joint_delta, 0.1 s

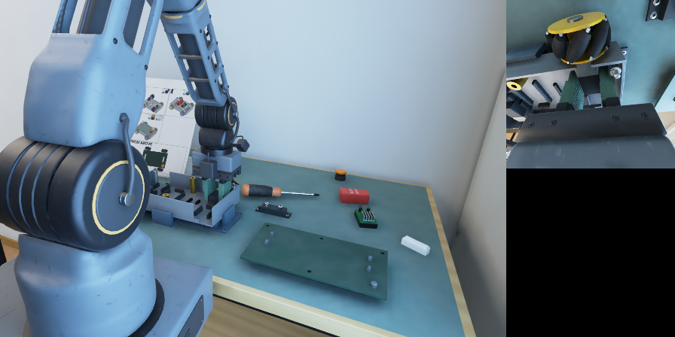R joints 3 21 125 0 34 4, 422 -18 49, 0 0 -100, -12 -99 0, 26. Torso joints 511. Base. Camera -190 -256 362, 91 23 -35, 26 -97 3

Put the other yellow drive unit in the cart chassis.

R499500499500501501515 B500500500
